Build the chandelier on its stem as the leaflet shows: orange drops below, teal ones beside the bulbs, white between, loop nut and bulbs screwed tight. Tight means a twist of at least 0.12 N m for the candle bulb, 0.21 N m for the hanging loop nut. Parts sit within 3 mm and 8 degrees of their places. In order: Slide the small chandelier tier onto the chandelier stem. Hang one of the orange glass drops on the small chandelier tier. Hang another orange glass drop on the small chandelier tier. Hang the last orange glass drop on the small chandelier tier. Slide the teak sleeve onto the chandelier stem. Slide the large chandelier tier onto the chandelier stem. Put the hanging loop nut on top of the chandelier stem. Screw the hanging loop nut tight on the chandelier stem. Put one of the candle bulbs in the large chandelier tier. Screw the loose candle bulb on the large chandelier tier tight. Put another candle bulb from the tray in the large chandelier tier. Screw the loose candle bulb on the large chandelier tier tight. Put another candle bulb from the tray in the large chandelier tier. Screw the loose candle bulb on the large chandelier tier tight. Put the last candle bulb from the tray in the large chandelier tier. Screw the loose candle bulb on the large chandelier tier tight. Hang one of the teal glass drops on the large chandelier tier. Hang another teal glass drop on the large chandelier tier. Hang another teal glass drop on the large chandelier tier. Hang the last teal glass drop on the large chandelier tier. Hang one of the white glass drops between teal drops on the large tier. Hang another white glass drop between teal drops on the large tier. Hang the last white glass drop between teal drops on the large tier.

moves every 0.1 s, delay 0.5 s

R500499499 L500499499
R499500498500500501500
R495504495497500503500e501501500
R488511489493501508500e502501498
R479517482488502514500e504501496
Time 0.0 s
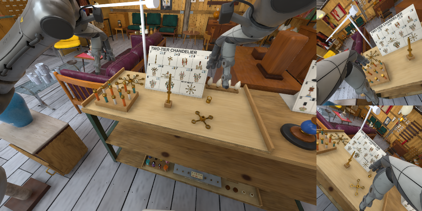C542 R542546339504600500504500600103t509490633i525612635m507613635r489613631e626524303 L451544365502600497495497400104t509510633i525388635m507387635r489387631e380548315

R472521474482504519500e505501495
R467520466475509524500e507501494
R463516461468515529500e509502491
R461508461461522532500e511503489
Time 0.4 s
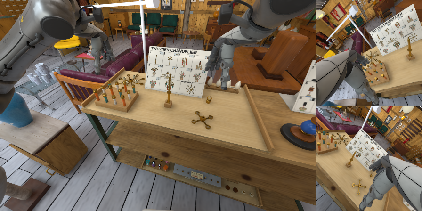C542 R540547337500600497504503600103t509490633i525612635m507613635r489613631e627524303 L451544365502600497495497400104t509510633i525388635m507387635r489387631e380548315

R462498467454529533500e510504489
R465488480449536532500e511504488
R471482497445542529500e512503486
R479481516443546525500e512503486
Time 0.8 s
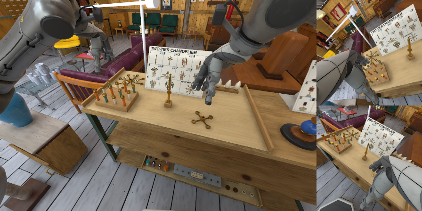C542 R524554323464586465510541591103t509490633i525612635m506613635r489613631e629524300 L451544365502600497495497400104t509510633i525388635m507387635r489387631e380548315

R489486534443548522500e511505487
R500495546445547518500e510505488
R510505550450544515500e509504488
R517513547456539512500e508504489
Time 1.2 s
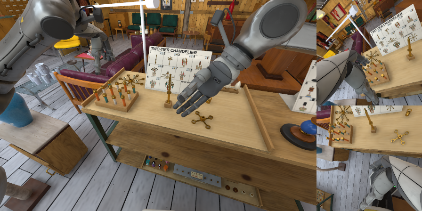C542 R509548317419534452512590543103t509490633i525612635m506613635r489613631e632524297 L451544365502600497495497400104t509510633i525388635m507387635r489387631e380548315

R519516540465532509500e506503492
R517515529474524506500e504503495
R512511517484515504500e502501497
R506505506493507502500e500501499
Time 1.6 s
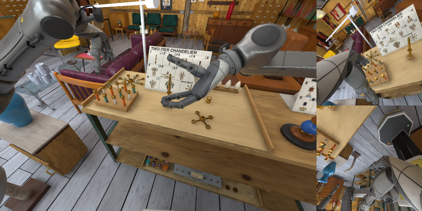C542 R508545337401489511485591461103t509490633i525612635m506613635r489613631e636524291 L451544365502600497495497400104t509510633i525388635m507387635r489387631e380548315

hold
R500499499
hold
hold
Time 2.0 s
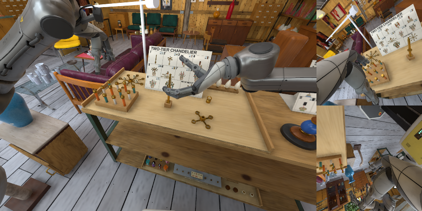C542 R518554354418495556453561436103t509490633i525612635m506613635r489613631e639525287 L451544365502600497495497400104t509510633i525388635m507387635r489387631e380548315

hold
hold
R499499498
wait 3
R500498499500501500500
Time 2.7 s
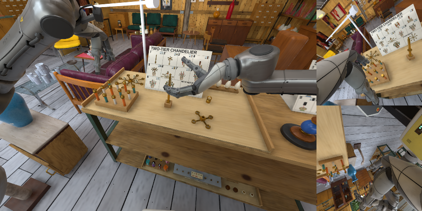C542 R519555355419495558451560436103t509490633i525612635m506613635r489613631e640525287 L451544365502600497495497400104t509510633i525388635m507387635r489387631e380548315

R501495504498504501500
R504489513493510504500
R508482524487517508500
R513477533482524512500
R520474541476531516500
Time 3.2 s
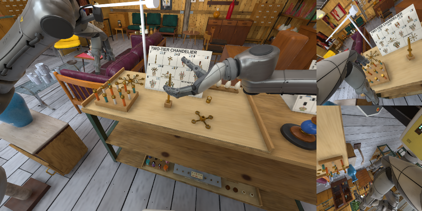C542 R519554354419495558451560436103t509490633i525612635m506613635r489613631e640525287 L451544365502600497495497400104t509510633i525388635m507387635r489387631e380548315

R529473544471537520500
R538476544466541524500
R545482540463545528500e499490496
R550490532461547530500e499491496
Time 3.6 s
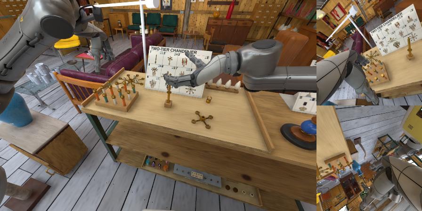C542 R523549364435500576431542441103t509490633i525612635m506613635r489613631e639523286 L451544365502600497495497400104t509510633i525388635m507387635r489387631e380548315

R553499520460548531500e500492495
R552506507461548531500
R547511495463547530500
R540514484466545527500
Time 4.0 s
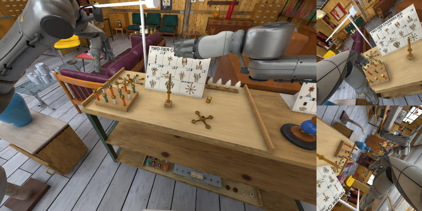C542 R537542379476525594403499476103t509490633i525612635m506613635r489613631e639519284 L451544365502600497495497400104t509510633i525388635m507387635r489387631e380548315

R534515477468542522500
R527513472472538518500
R520510471477533513500
R515508474481526509500
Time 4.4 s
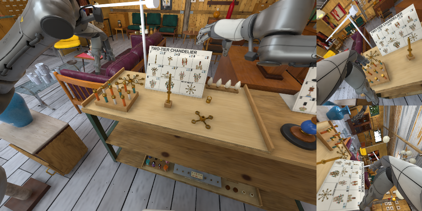C542 R559545382513579560430464562103t509490633i525612635m506613635r489613631e639514280 L451544365502600497495497400104t509510633i525388635m507387635r489387631e380548315

R510505479486518506500
R505502486491511503500
R502500493
hold
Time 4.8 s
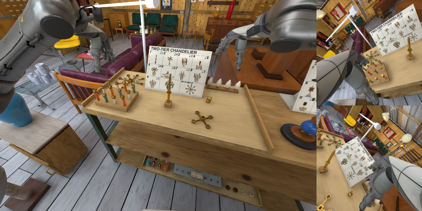C542 R568549372509598519480483596103t509490633i525612635m506613635r489613631e639511278 L451544365502600497495497400104t509510633i525388635m507387635r489387631e380548315

hold
hold
B505496506
B515489517
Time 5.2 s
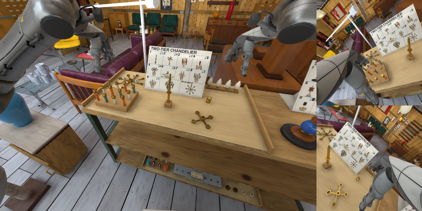C542 R571551365503600500504500600103t509490633i525612635m506613635r489613631e639509277 L451544365502600497495497400104t509510633i525388635m507387635r489387631e380548315

B527482531
B538475542
B545470550
B548469553
B547470552
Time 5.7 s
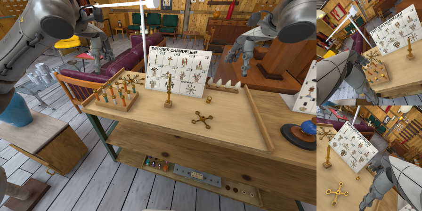C542 R571550365504600500504499600103t509490633i525612635m506613635r489613631e640509281 L451544365502600497495497400104t509510633i525388635m507387635r489387631e381548317

B542472546
B533478537
B522486525
B510493511
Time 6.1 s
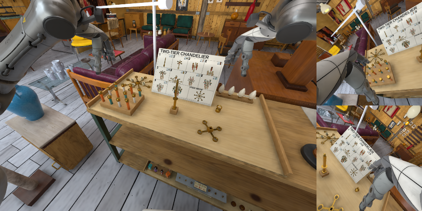C542 R571551365503600500504500600103t509490633i525612635m506613635r489613631e639509282 L451545366502600497495497400104t509510633i525388635m507387635r489387631e380548315

hold
hold
hold
hold
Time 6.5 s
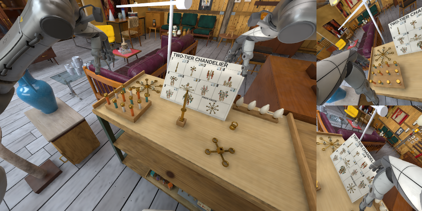C542 R571551364503600500504500600103t509490633i525612635m506613635r489613631e638509276 L451544365501600497495497400104t509510633i525388635m507387635r489387631e379548314

hold
hold
hold
hold
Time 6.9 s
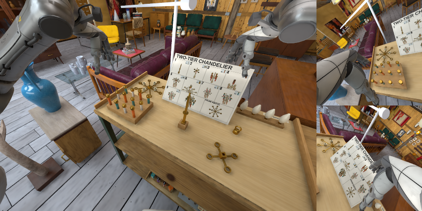C542 R571550365504600500504500600103t509490633i525612635m506613635r489613631e639509277 L451544365502600497495497400104t509510633i525388635m507387635r489387631e380548316

hold
hold
Li499500500m500507500r500502500
Li496500500m499528494r499521500
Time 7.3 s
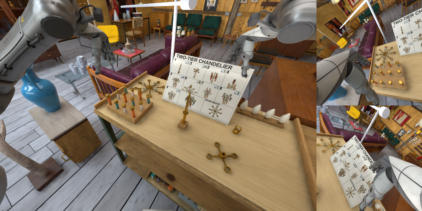C542 R571551365503600500504500600103t509490633i525612635m506613635r489613631e639509276 L451544365502600497495497400104t509510633i525388635m507387635r489387631e380548315

Li493500500m499554474r499555485
Li493500500m500554451r500562458
Lm501532458r501542444
Lm501510478r502514459
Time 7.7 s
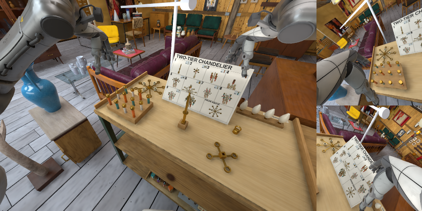C542 R571551365503600500504500600103t509490633i525612635m506613635r489613631e639509277 L451544365502600497495497400104t509510633i525388635m507388635r489387631e380548315

Lm501502492
Lm500500494r501500495
Lr500500498
Lm500500498
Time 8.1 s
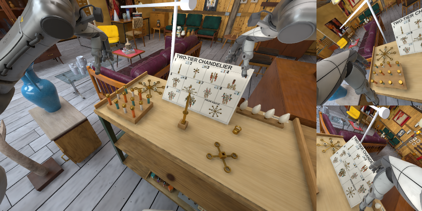C542 R571551365503600500504500600103t509490633i525612635m506613635r489613631e639509277 L451544365502600497495497400078t509510633i518388635m505443608r488443614e380548315

Ri499500500m500493500r500498500
Ri496500500m499472494r499479500
Ri493500500m499446474r499445485
Ri493500500m500446451r500438458
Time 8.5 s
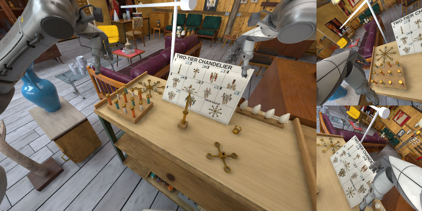C542 R571551365503600500504500600103t509490633i525612635m506613635r489613631e639509277 L451544365502600497495497400073t509510633i517388634m507453582r490457573e380548315

Rm501468458r501458444
Rm501490478r502486459
Rm501498492
Rm500499494r501500495
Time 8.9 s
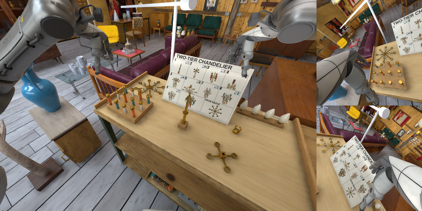C542 R571551365503600500504500600089t509490633i521612635m506579627r488585630e639509277 L451544365502600497495497400073t509510633i517388634m507453580r489457572e380548315

Rr500500498
Rm500500498
hold
hold
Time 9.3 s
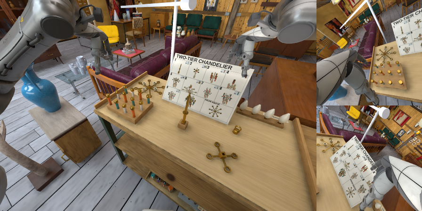C542 R571551365503600500504500600073t509490633i517612634m506547586r489543575e639509277 L451544365502600497495497400073t509510633i517388634m507453580r489457572e380548315

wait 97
R499500498500499500500t500502501i500498501 L501502498500501500500t501498501i500502501
R496506493499495501500t501506501i500491502 L505516497500505500500t501494501i500509502e492502493
R492513488499490503500t502509501i500488501 L510531497500510500500t502491500i500512501e484501486
R490518485498485504500t502510500i500488500 L514542496500514500500t502490500i500513500e486509487
R490521483497483504500i500491499 L517548496500517499500t501493500i500510499e492522491
R490523483497483505500i500491500 L519551498500518499500i500509500
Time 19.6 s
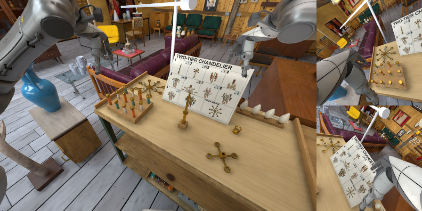C542 R571551365503600500504500600073t509490633i516612634m507547580r489543572e639509277 L451544365502600497495497400073t509510633i517388634m507453580r489457572e380548315

R489524483497482505500t501502499i500490500 L519553499500518499500t501498498i500509500e502543497
R490524483497482505500t501505500i500489500 L519553499500517499500t501495500i500510500e504545497
R489523483497482505500t502509500i500489500 L517549498501515499500t501492500i499511500e504540495
R489522483498482505500t502510500i500495500 L513538498501512499500t502490500i500510500
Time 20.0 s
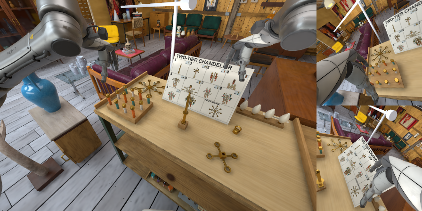C542 R568557359500600498487502599055t510501636i517598635m507547580r489543572e642511273 L456558364500600496479496402055t510499636i517403635m507453580r489457572e375552311

R490523482498482505500t502511500i500495500 L510527498500509499500t502489500i500505500
R490523482497482505500t502510500 L505514498t502490500i500503500
R490523483497482504500t502509500 L502505498t502491500
R489523483497482504500t499500500i500496500 L500500499501500500500t500501500i500501500
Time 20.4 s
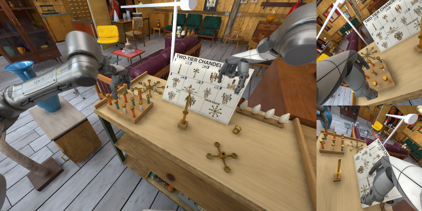C542 R564567350495600492461505592044t511506634i517585635m507547580r489543572e644515270 L464581364500600496455496411044t511494634i517415635m507453580r489457572e376569309

R489523483497483505500t500511498i501484497m500500498r500500498 Lt500494499i501511498m500500499r500500499
R491523483497483505500t500500501i499500500m500501500r500500499 Lt500501500i500501500m500500501r500500499
R493522483497482504500t500499500i500504500m500500501r500500501 Lt501496500m500500501r499500500
R495521483497482504500t499498501i499509502m500500501r500500501 Lt500496500i500501500m500500501r500500501
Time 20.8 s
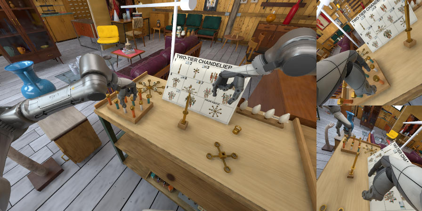C542 R561577342491599487438505578028t513519634i517579635m507547580r489543572e645519270 L468591363500600496446496416028t513482634i516422635m507453580r489457572e377574308

R497522482496482504500i500503501 Lt501484497i502515496m500500497r500499498
R500523479496482503500e498511511 Lt500499500i499498500m500500499r501500500
R504525476496483503500e499511508 Li499493501
R509526473495483502500 Lt499507502
